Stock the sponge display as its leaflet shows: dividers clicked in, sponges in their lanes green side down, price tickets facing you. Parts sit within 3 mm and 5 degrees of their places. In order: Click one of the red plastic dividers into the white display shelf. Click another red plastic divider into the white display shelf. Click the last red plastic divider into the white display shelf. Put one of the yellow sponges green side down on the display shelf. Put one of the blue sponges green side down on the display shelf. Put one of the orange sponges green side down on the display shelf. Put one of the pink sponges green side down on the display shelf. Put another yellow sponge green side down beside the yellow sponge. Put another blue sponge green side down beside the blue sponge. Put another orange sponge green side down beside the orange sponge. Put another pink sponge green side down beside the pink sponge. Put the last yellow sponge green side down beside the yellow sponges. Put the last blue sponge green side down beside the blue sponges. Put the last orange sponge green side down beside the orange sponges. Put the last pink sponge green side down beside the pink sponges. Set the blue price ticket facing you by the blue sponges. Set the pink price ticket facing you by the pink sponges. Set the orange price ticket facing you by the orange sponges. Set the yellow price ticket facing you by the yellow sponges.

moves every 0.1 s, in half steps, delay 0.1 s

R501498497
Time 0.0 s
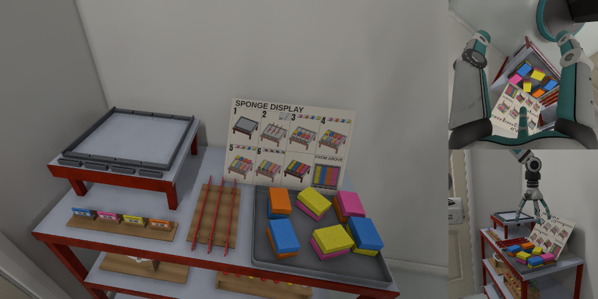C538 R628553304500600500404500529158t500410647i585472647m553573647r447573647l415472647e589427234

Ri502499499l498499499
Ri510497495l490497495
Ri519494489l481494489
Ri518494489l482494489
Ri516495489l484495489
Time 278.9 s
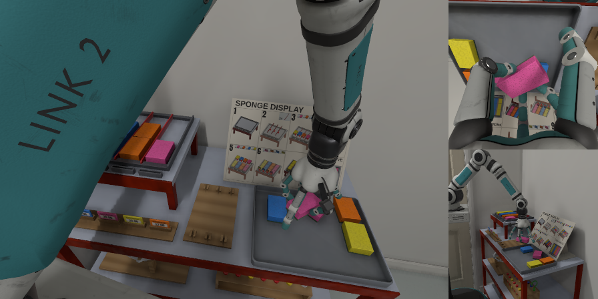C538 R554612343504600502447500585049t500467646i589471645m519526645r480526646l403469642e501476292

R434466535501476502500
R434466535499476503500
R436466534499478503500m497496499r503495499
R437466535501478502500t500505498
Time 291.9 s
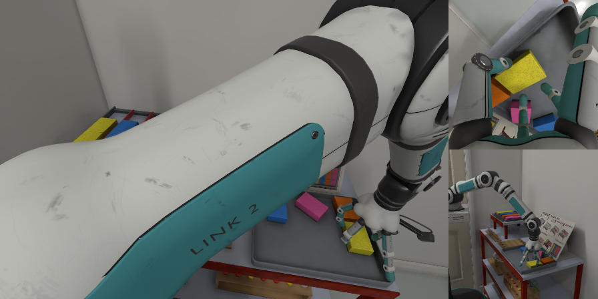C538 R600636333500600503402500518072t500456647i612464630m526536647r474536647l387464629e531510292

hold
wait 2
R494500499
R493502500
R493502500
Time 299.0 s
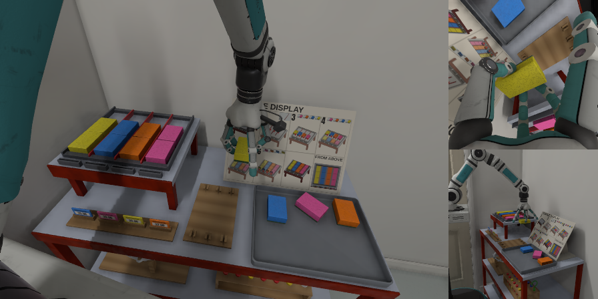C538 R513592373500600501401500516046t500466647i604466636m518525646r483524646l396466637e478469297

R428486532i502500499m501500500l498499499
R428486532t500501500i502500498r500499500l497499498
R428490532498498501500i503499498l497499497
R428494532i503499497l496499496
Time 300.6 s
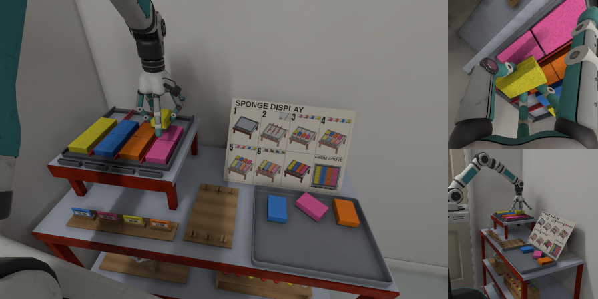C538 R451589403500600500401500514048t500466647i609465633m519526646r482525646l389464631e456478312

R429498534
R429498534
R428498532
R426496530m499500500
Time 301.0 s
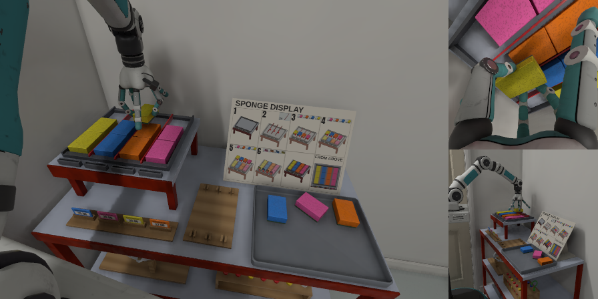C538 R433589411500600500401500514048t500466647i609465633m519526646r482525646l389464631e447486319

R429496531
R434496530
R439498527500498500500m500499500
R444498524
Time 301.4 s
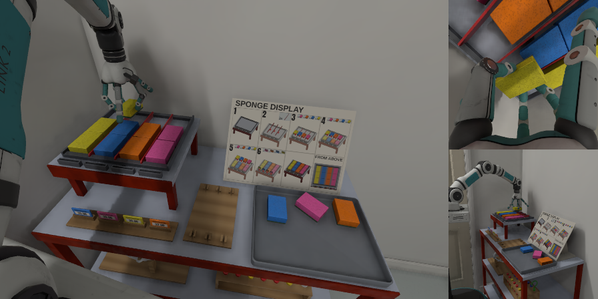C538 R417589418500600500401500514048t500466647i609465633m518526646r482525646l389464631e440495324

R450496522
R456496517
R464500515
R472506512
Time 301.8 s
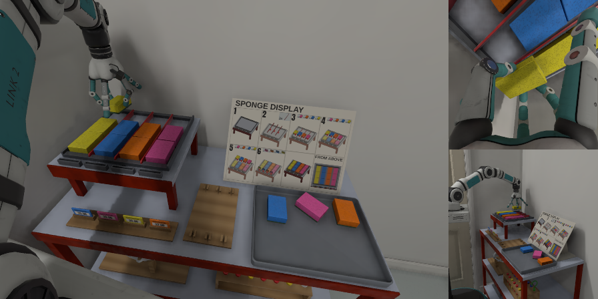C538 R407588423501600500401501514048t500466647i609465633m518526646r482525646l389464631e435504328

R483512507
R493516500
R499514498
R501508497
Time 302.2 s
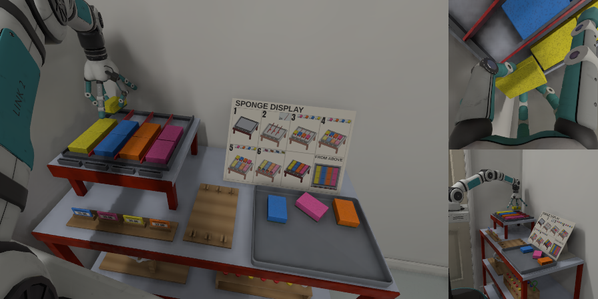C538 R403592425500600500401500514048t500466647i609465633m518526646r482525646l389464631e434508329

R502502499
hold
R502498496
hold
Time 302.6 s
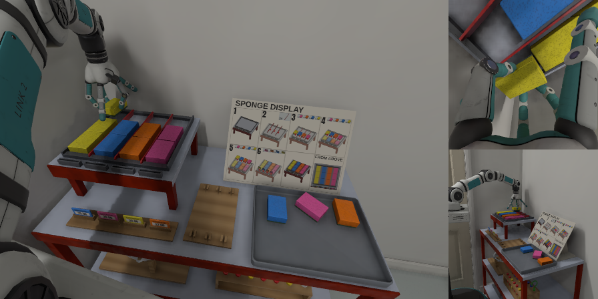C538 R403593425500600500401500514048t500466647i609465633m518526646r482525646l389464631e434509330

hold
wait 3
R505498497
hold
hold
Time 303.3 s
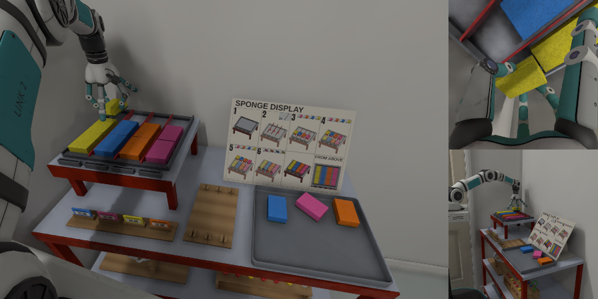C538 R403593425500600500401500514048t500466647i609465633m518526646r482525646l389464631e434508329

R502496496
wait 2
R499498496500496500500
R499500496501494502500
R499502496501494502500
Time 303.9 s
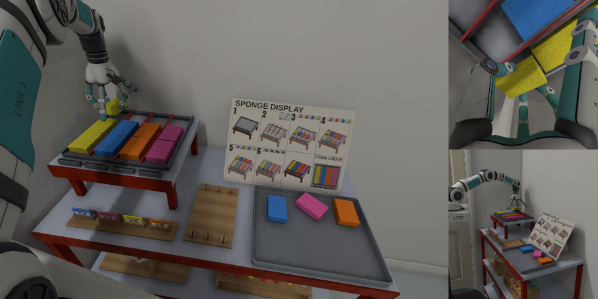C538 R404593425500600500401500512048t500466647i609465633m518526646r482525646l389464631e434508329

R501502494500496500500
R502508496
R501512497
R501516497
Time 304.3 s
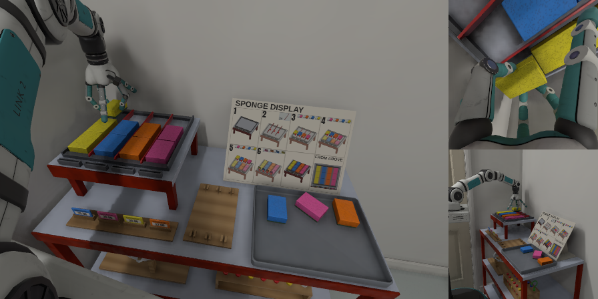C538 R403595425500600500400500509048t500466647i609465633m518526646r482525646l389464631e434509330

R502516496
R502516496t500501499
R502512496
R501508497
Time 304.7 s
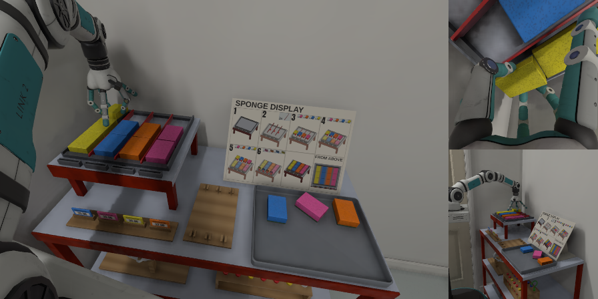C538 R403599425500600500400500509048t500466647i609465633m518526647r482525647l389464631e434510330

R501504497
hold
hold
hold
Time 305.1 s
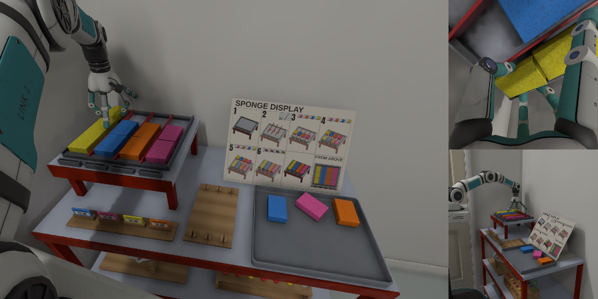C538 R403600425500600500400500509048t500466647i609465633m518526647r482525647l389464631e434510330

Rt500501500i501500499m500499500r500499500
Rt500501500i501500500m500499500r500499500
Rt500499500m500501500r500501500
Ri501500499m501501500r499501500
Rt500498500i500499500m501502500r499502500
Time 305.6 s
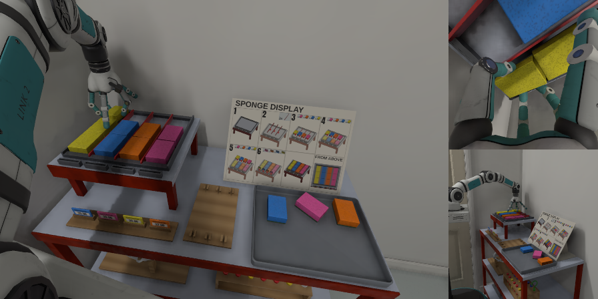C538 R403600425500600500400500509050t500465647i609465633m518527647r482525647l389464631e434510330

Rt500498500m502502500
Rt500495500i499500501m503504500r497504500
Rt500492500i502500498m506507500r494508500l499500499
Ri503500497r494508500
Rt500497500r495506500l499499498
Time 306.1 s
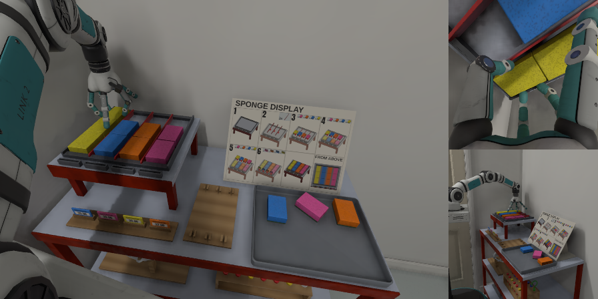C538 R403600425500600500400500509063t500458647i609465633m522532647r478531647l389464631e434510330

Ri504499496m502502500l498499498
Ri504498496l497499497
hold
hold
R502488496l497499497
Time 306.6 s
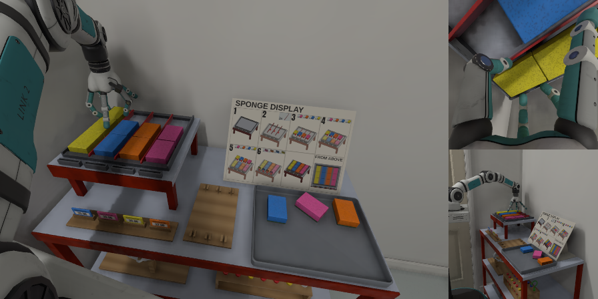C538 R403600425500600500400500509070t500456647i609464633m525535647r475535647l389464631e434510330

R505478497i504499496
R510468493
R520466487t500499500m501501500r499501500
R540474478t500496500m503504500r497504500
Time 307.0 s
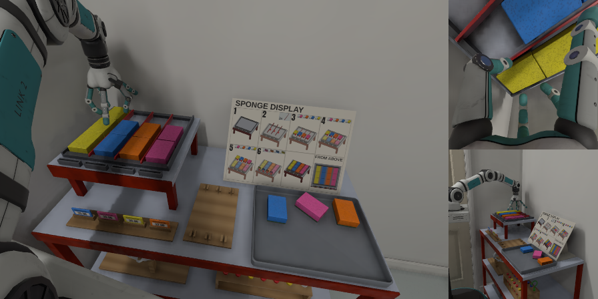C538 R404595424500600500400500509070t500456647i609464633m525535647r475535647l388464630e434508329

R560486467
R575494461
R583496459500502500500
R586498459
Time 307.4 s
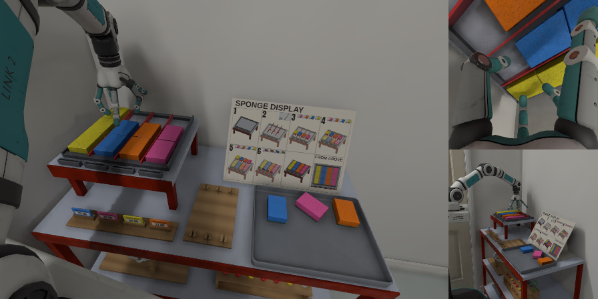C538 R418593418500600501400500510079t500453647i609464633m528539647r472539647l388464630e440496325

R586498456
R586498456
R586496456499502498500
R586496456
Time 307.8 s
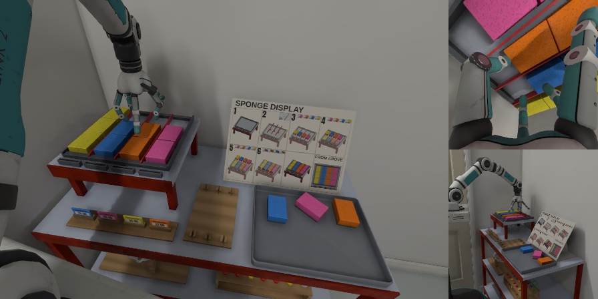C538 R438593408500600501401500511079t500452647i609464633m528539647r472539647l388464630e450483317

R586496456500502500500
R587496458
R589498457
R588498455499502498500
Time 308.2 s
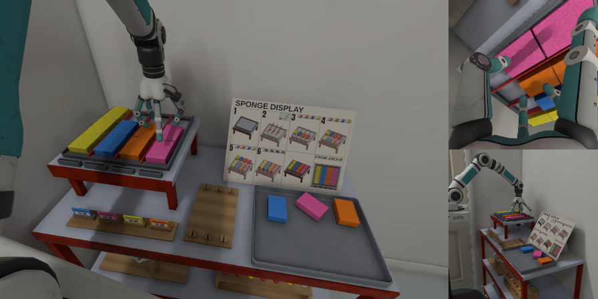C538 R457593399499600501401499512079t500452647i609464633m528539647r472539647l388464630e458477311

R586498456
R585498455
R586500456
R585502457500502500500
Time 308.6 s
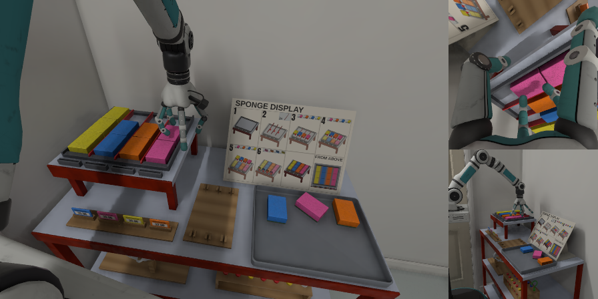C538 R476593390500600501401500513079t500452647i609464633m528539647r472539647l388464630e466473306

R586506459
R586512459
R585516457499502498500
R583520459
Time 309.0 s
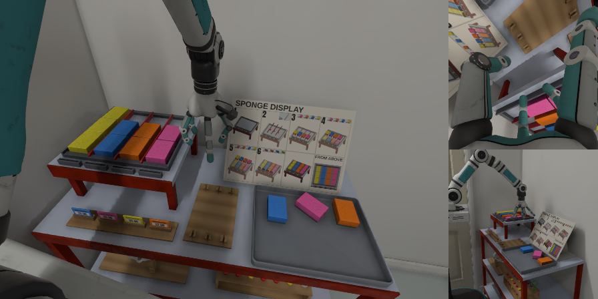C538 R494596382500600500401500514079t500452647i609464633m528539647r472539647l388464630e473471303

R583524459
R580532458
R579536459
R578538462500502500500
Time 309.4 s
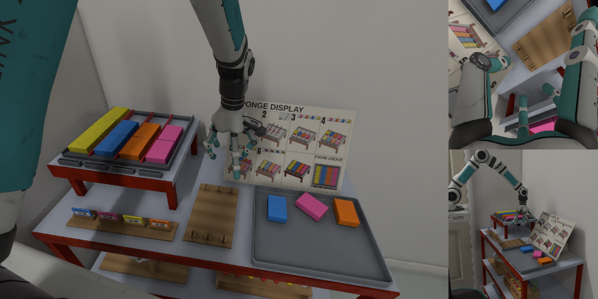C538 R509601374500600500401500514079t500452647i609464633m528539647r472539647l388464630e479472302

R579538464
R578540462499502498500
R575540461
R574540462
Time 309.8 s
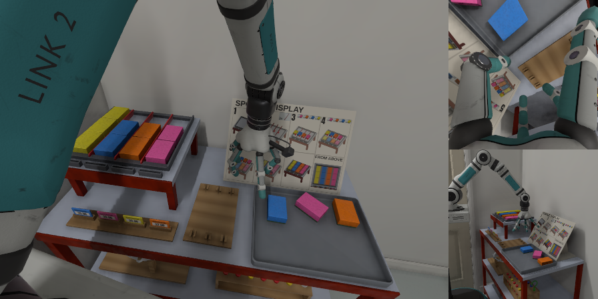C538 R528611366500600500401500515079t500452647i609464633m528539647r472539647l388464630e490477303

R572540464
R566540465500502500500
R558542468
R545546474
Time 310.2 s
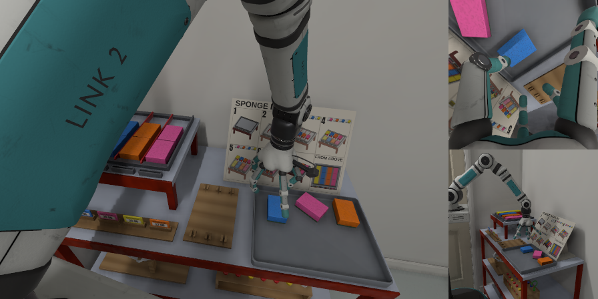C538 R542621359499600500401499516079t500452647i609464633m528539647r472539647l388464630e500483304

R534548482
R518548490
R508546494
R502542496
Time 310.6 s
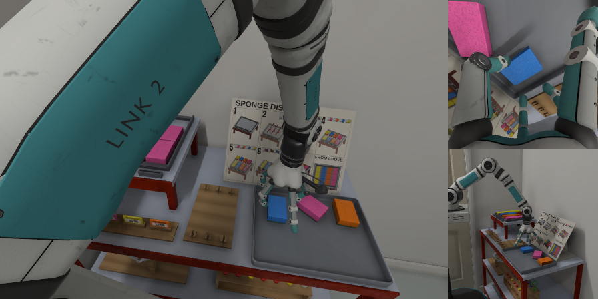C538 R547631356499600499401499516079t500452647i609464633m528539647r472539647l388464630e505490306

R499538498
R499530498
R499522498
R499514498
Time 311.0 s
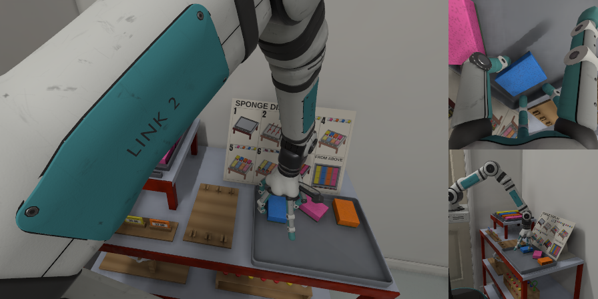C538 R547638356499600499401500516079t500452647i609464633m528539647r472539647l388464630e507494308

R498510497
R499504498
R499502498
hold
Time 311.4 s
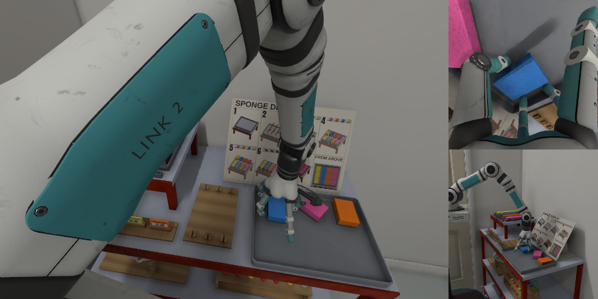C538 R547640356500600500401500516079t500452647i609464633m528539647r472539647l388464630e508496309

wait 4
R497498499
hold
hold
hold
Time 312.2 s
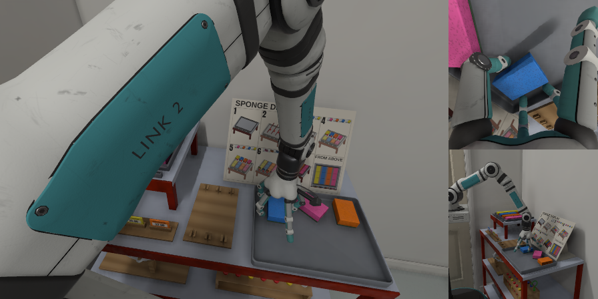C538 R547640356500600500401500516079t500452647i609464633m528539647r472539647l388464630e508496309

Rt500504500m498497500r502497500l499500499
Rt500508500m496494500r504494500
Rt500511500m494491500r506492500
Rt500511500m493490500r507491500l498499498
Rt500506500m497495500r503496500
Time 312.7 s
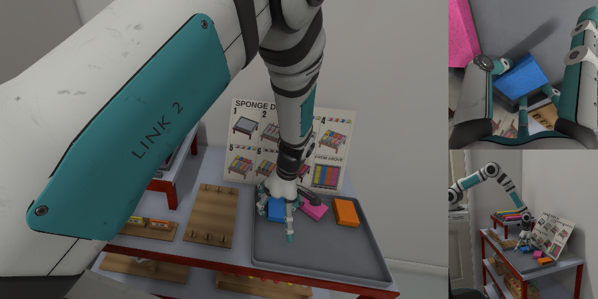C538 R547640356500600500401500516067t500460647i609464633m525534647r475534647l389464631e508496309

Rt500503499m499498499r501499499
Rt500506497i502499498m497496498r502497498l501500500
Rt500508497i498501502m496495498r503495498l505502504
Ri495502504m496495498l508503507
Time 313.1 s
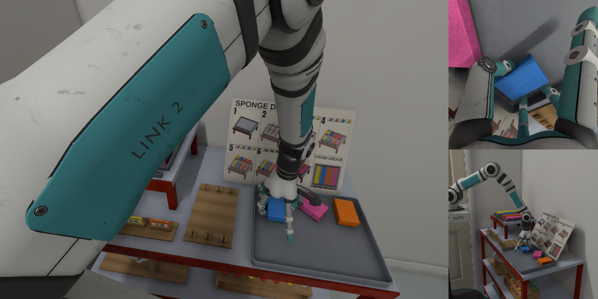C538 R547640356500600500401500516061t500463647i609464633m523532647r477532647l389464631e508496309

Ri494502505m496494498r504494499l506502505
Ri494502504l504501503
Rt500506498i494502504
Rt500507498m497495498l502500501
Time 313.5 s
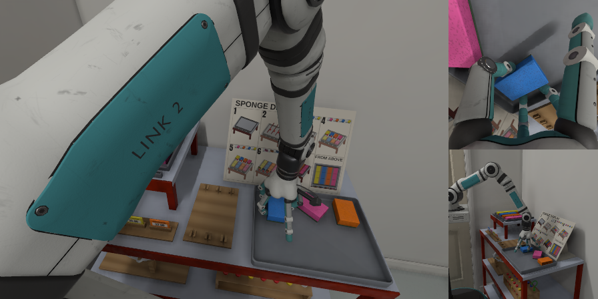C538 R547640356500600500401500516057t500465646i602467638m522530646r478530647l399467639e508496309

Ri494502504
hold
R499494498i495502503m497495499r503496498
R499490498
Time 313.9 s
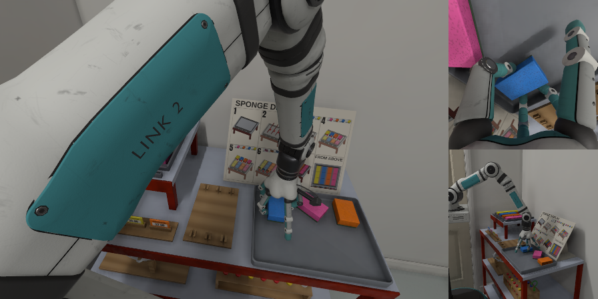C538 R547640356500600500401500516055t500466646i597469642m521529646r478530647l403468642e508496309

R499484498
R499476498i498500501m497496499r503496499l497499498
R499468498
R499460498
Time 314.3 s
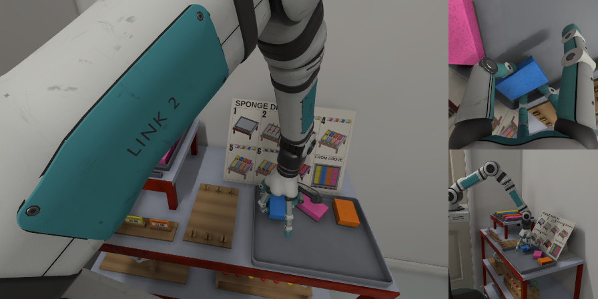C538 R547636356500600500401500516052t500467646i593470644m521528646r479528646l404468642e506493308

R496452501
R489444502
R480440509
R468442517
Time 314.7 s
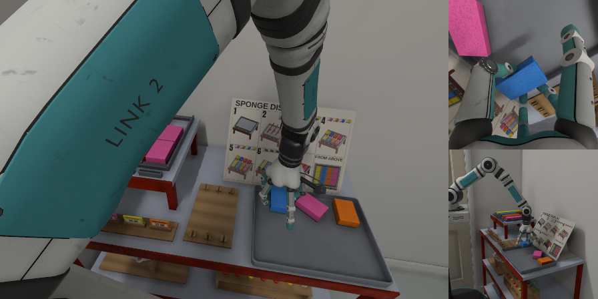C538 R545626357500600500401500516051t500468646i592470644m520528646r480528646l402468641e502485304

R455444523t500505499
R449444527
R446442527
R446442527m497496499r503496499
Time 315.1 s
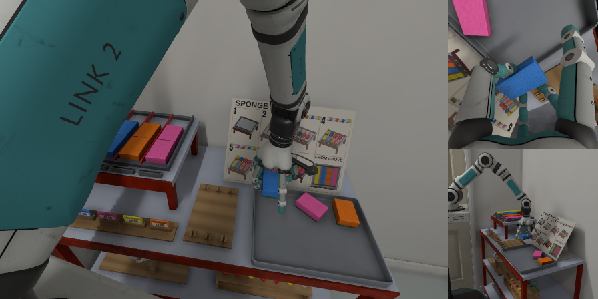C538 R537615362500600500401500516050t500468646i592470644m520528646r480528646l402468641e496480303

R445444530
R442446529
R442450529500498500500t500506498m497496499
R441454530
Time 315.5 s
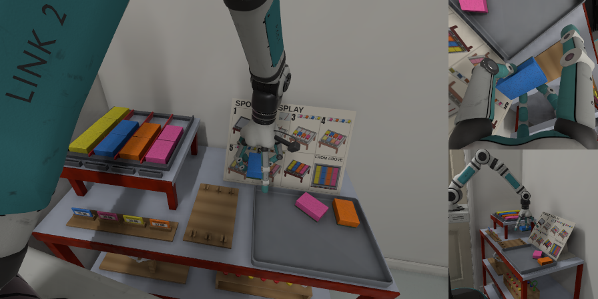C538 R523602369500600500401500516049t500469646i592470644m520527646r480527646l402468641e485473300

R436458531
R436462534t500504499
R434468535t500503499i501500499m498497499r502497499l497499498
R433472536t500502499i502500498m499498499r501498499l495499497
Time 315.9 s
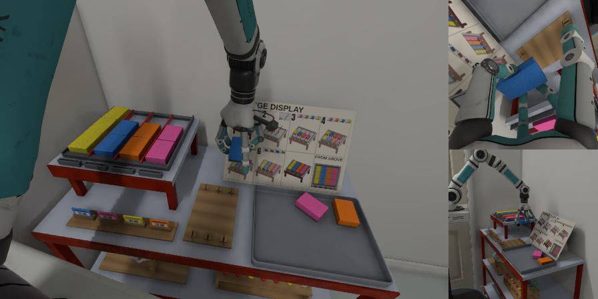C538 R510594376501600500401501516048t500469646i592470644m519527646r481527646l402468641e478471300

R429478534t500501500i505499497m499499500r501499500l494498496
R427482535i507498496l494498495
R428488536501498502500i508497495l494498495
R429492538t500501500i507497495m500499500r500499500
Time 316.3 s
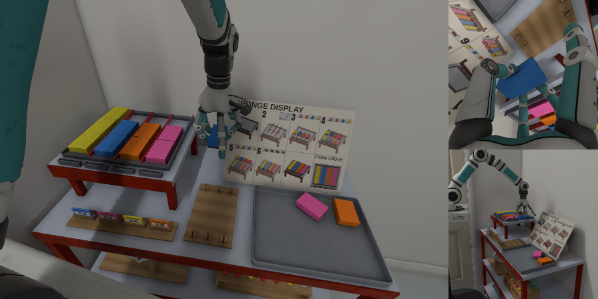C538 R496590383501600499401501516049t500469647i596469642m519527646r480527646l398467638e473470302

R429494538i506498495r500500499l499500499
R428496536i506498496r499500500l499500499
R430498535t500501500i505499497l499500499
R428498536i504499497m500500499l497499498
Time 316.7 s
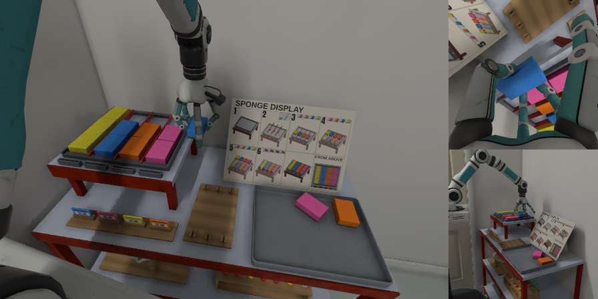C538 R480589392500600500401500515049t500468647i604466636m520527647r480527646l395466635e467473306

R428498536i502499498l497499498
R427496535t500500499i502499498l498499498
R428496536l498499498
R428496536i502500499
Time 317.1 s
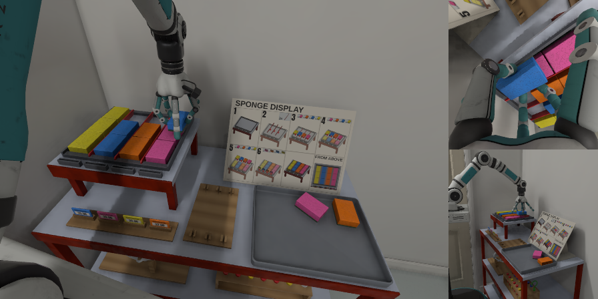C538 R462589401500600500401500515050t500468647i608465633m520527646r480528646l392465633e459478312

R429498538501498502500t500502499m499498500r501499499
R431496537t500506498i496501503m497496499r503496499l499500499
R431496537t500507498l503501502
R430496535i494502505m497496499r503496499l505502504
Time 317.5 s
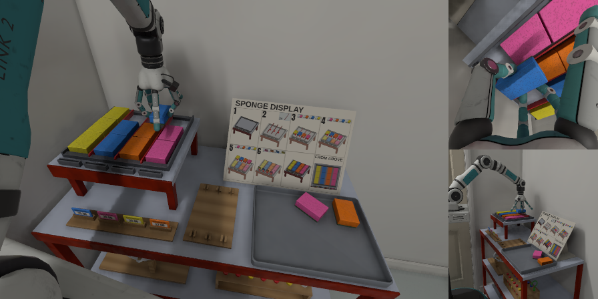C538 R447588410500600500401500514048t500469646i608465634m519527646r480527646l393465634e453484318

R435498532t500505499i494502505m498496499l504502503
R441498530t500503499i494502504m499497499r501497499
R447498526t500502499i497501502r501498499l497499498
R454498524500498500500t500501500i501500499m500498500r500499500l494498496
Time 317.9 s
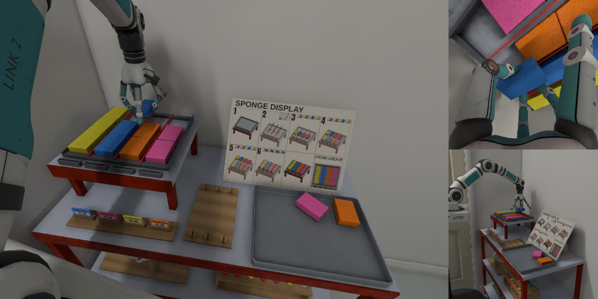C538 R433588418500600500401500514048t500469646i601467639m519527646r481527646l401468641e447491323

R460500520i501500499m500499500l493497494
R465506516t500501500i502499498l494498495
R476512511i503499497r499500500l494498495
R491516504i505498496
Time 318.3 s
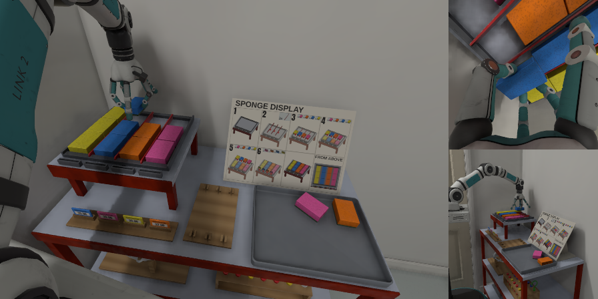C538 R425589422500600499401500513049t500468647i601467638m519527646r480527646l397467638e444497326

R499516498i505498496m501500500l494498495
R501510497i504499497l495498495
R501504497t500501500i503499498
R501502497i503499498l496499496
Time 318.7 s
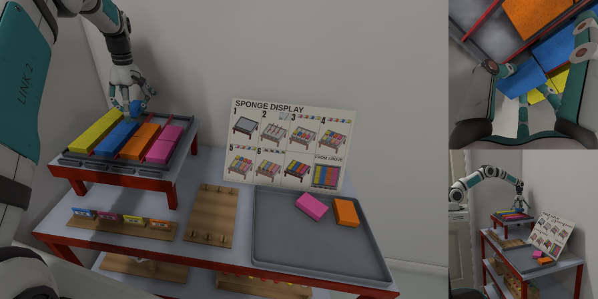C538 R423593423500600499401500513050t500468647i607465634m520527646r480527647l393465635e443499327

Rm500499500
hold
hold
hold
Ri501500499
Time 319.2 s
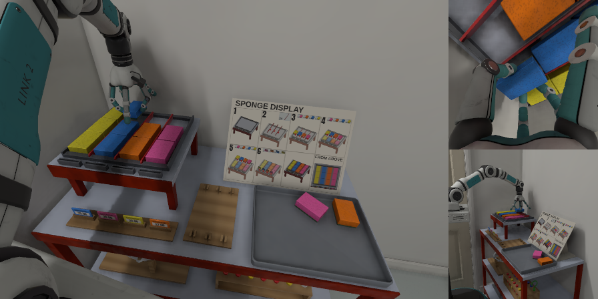C538 R423593423500600499401500513050t500468647i610464632m520527647r480527647l394466635e443499327

R504496495
Rl495498495
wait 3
R501498497
R501500497
